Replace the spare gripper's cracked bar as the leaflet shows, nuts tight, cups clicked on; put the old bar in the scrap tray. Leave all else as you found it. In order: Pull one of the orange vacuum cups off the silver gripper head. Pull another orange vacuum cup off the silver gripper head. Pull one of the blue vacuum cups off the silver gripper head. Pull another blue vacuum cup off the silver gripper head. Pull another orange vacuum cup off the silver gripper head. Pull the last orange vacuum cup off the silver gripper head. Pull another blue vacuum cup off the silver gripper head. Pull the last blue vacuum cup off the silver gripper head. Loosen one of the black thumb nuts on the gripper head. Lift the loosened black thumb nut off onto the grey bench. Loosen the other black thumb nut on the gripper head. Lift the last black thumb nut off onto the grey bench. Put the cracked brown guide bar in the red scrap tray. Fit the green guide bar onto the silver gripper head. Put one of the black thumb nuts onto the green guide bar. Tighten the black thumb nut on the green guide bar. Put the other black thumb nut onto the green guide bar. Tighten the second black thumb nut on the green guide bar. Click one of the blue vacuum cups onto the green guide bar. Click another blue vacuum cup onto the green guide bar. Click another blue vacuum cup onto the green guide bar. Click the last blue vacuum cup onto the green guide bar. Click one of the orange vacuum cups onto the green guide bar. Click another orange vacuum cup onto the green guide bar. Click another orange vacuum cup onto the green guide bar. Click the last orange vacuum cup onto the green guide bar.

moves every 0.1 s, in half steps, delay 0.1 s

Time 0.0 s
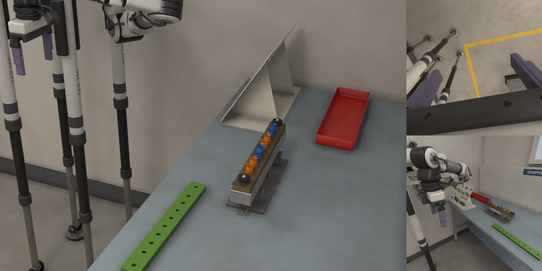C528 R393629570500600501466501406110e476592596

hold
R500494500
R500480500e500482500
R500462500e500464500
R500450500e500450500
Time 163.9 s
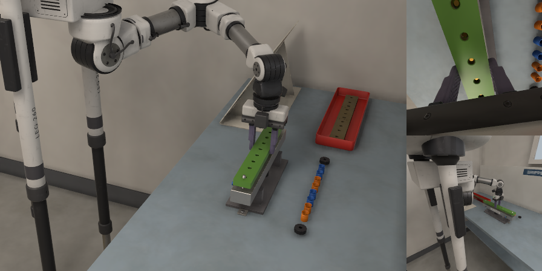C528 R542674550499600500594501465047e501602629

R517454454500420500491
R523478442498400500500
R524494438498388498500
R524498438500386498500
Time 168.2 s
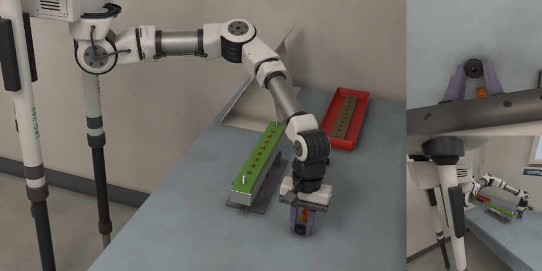C528 R562701497500600500407500536027e524607571

R498432500
R496408501
R487396505
R475394509
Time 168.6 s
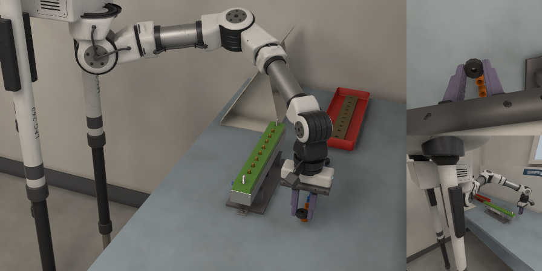C528 R562687497500600500407500536027e523601573

R455406519500502500500
R432422528500506502500e478444551
R415448536500510502500e476456562
R404472540500510502500e481484567
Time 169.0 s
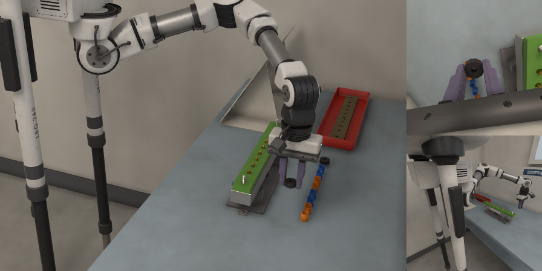C528 R552669501500600500408501538027e519588581

R404490542500510502500e483496565
R412498538500508502500e485502556
R429506531500508502500e491516547
R445512521e497528535
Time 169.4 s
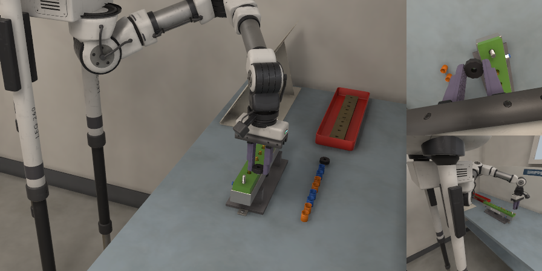C528 R534666509500600500410500544027e516585594

R466514513e500522520
hold
hold
R500502500
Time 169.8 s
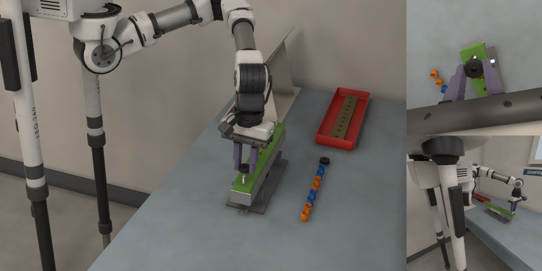C528 R528668512500600500411500545027e515588599

hold
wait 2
R500502500
R500506500
R500512502
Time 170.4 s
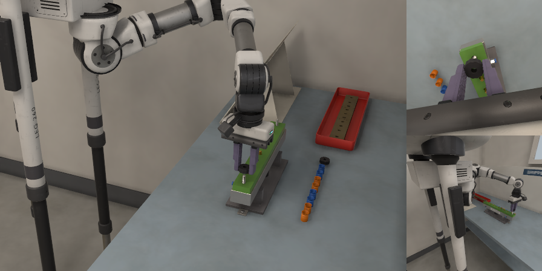C528 R528668512500600500411500545027e515588599

R500512502
R500512500
R500512498
R500512500
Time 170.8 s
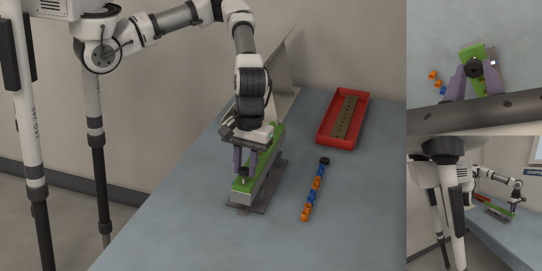C528 R528671512500600500411500545027e516589599

R500512500
R500512500
R500512500
R500512500
